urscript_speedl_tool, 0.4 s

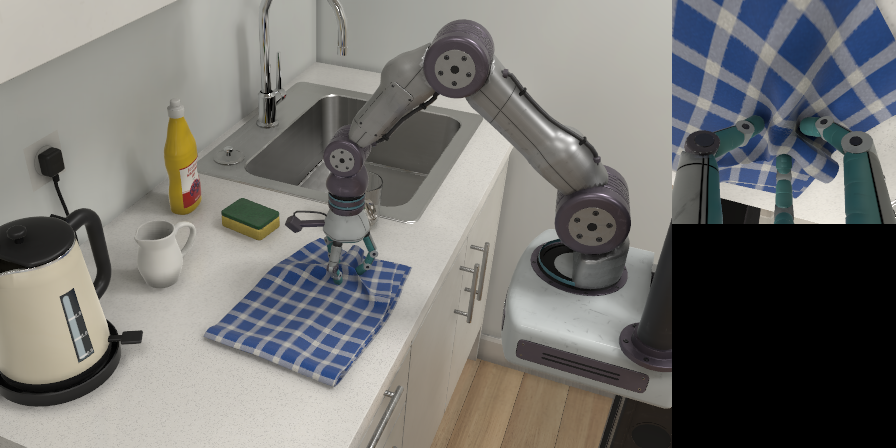R 27 767 1030, 0 100 0, 43 0 90, 36, tips 0 -27 122, 20 12 122, -20 12 121. Camera 781, 1 55 84, 100 -1 0

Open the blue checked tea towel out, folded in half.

speedl(in_tool([-0.001, 0.000, -0.015, 0.00, 0.00, 0.00]), a=5)
rq_move(228)
set_thumb([0.000, 0.026, -0.007])
set_index([-0.027, -0.016, -0.011])
set_middle([0.030, -0.016, -0.010])
